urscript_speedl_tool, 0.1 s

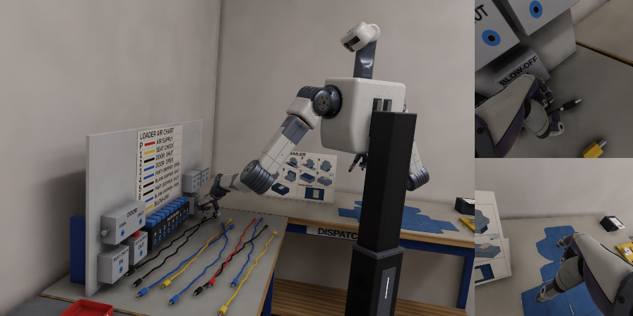R 673 345 2009, -23 93 28, 78 0 63, 72, tips 15 -12 123, 15 105 124, 6 43 74, -10 40 66, -22 39 60. L -88 552 1685, 14 96 23, 87 -1 -50, 14, tips 17 -25 106, 18 -65 107, 6 -44 74, -10 -40 66, -22 -40 59. Base. Camera 574, 1 16 99, 100 -7 0

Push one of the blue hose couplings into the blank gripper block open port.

speedl(in_tool([0.000, 0.000, 0.000, 0.00, 0.00, 0.00]), a=5) # right
rq_move(65) # right
set_thumb([0.000, 0.000, 0.000]) # right
set_index([0.000, 0.000, 0.000]) # right
set_middle([0.000, 0.000, 0.000]) # right
set_ring([0.000, 0.000, 0.000]) # right
set_little([0.000, 0.000, 0.000]) # right
speedl(in_tool([-0.006, 0.002, 0.003, 0.00, 0.00, 0.00]), a=5) # left
rq_move(222) # left
set_thumb([0.000, 0.000, 0.000]) # left
set_index([0.004, 0.022, -0.011]) # left
set_middle([0.000, 0.000, 0.000]) # left
set_ring([0.000, 0.000, 0.000]) # left
set_little([0.000, 0.000, 0.000]) # left
set_base([0.000, 0.000, 0.00])
